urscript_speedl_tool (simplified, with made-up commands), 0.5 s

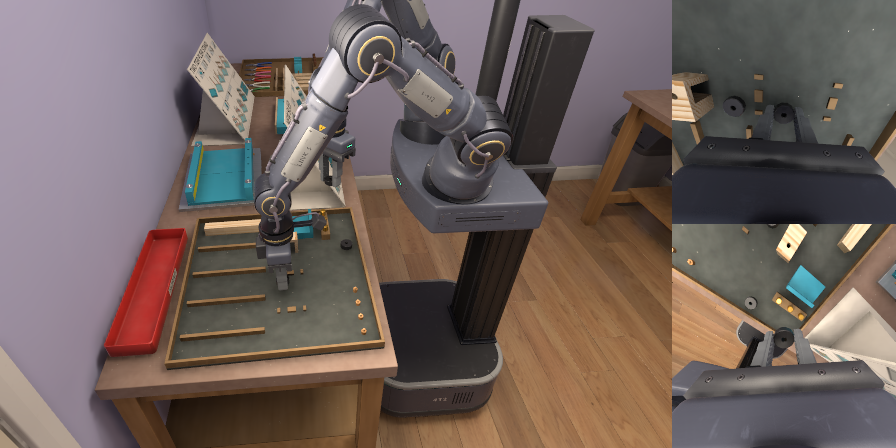R -13 550 870, 0 100 0, -73 0 68, 28. L -118 681 667, 1 100 0, 14 0 -99, 28. Base. Camera 713, 0 62 78, 100 0 0

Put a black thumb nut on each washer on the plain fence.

right: speedl(in_tool([0.105, 0.158, -0.122, 0.01, 0.00, -0.49]), a=5)
right: rq_move(208)
left: speedl(in_tool([0.000, -0.005, -0.152, 0.00, 0.00, -0.02]), a=5)
left: rq_move(208)
set_base([0.000, 0.000, 0.000])
